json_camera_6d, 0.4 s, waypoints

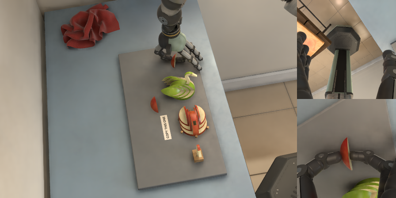R 90 -136 1581, 11 55 83, 96 14 -23, 11, tips 0 -17 129, 23 88 140, 0 12 130, -23 93 136. L 379 269 911, 8 54 84, -82 -44 36, 126, tips 0 76 145, 23 -74 147, 0 -74 147, -23 -74 147. Base. Camera 1270, -8 -54 -84
{"right": {"position": [0.090, -0.136, 1.581], "rotation": [0.243, -0.822, 0.515, 0.964, 0.143, -0.226], "gripper": 0.011, "thumb": [0.000, -0.017, 0.129], "index": [0.023, 0.088, 0.140], "middle": [0.000, 0.012, 0.130], "ring": [-0.023, 0.093, 0.136]}, "left": {"position": [0.379, 0.269, 0.911], "rotation": [-0.565, 0.715, -0.411, -0.821, -0.441, 0.363], "gripper": 0.126, "thumb": [0.000, 0.076, 0.145], "index": [0.023, -0.074, 0.147], "middle": [0.000, -0.074, 0.147], "ring": [-0.023, -0.074, 0.147]}, "base": [0.000, 0.000, 0.000]}

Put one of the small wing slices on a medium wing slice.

{"right": {"position": [0.089, -0.139, 1.577], "rotation": [0.243, -0.822, 0.514, 0.964, 0.143, -0.226], "gripper": 0.000, "thumb": [0.000, -0.013, 0.127], "index": [0.023, 0.082, 0.143], "middle": [0.000, 0.007, 0.128], "ring": [-0.023, 0.085, 0.141]}, "left": {"position": [0.379, 0.269, 0.911], "rotation": [-0.565, 0.716, -0.410, -0.821, -0.440, 0.363], "gripper": 0.126, "thumb": [0.000, 0.076, 0.145], "index": [0.023, -0.074, 0.147], "middle": [0.000, -0.074, 0.147], "ring": [-0.023, -0.074, 0.147]}, "base": [0.000, 0.000, 0.000]}
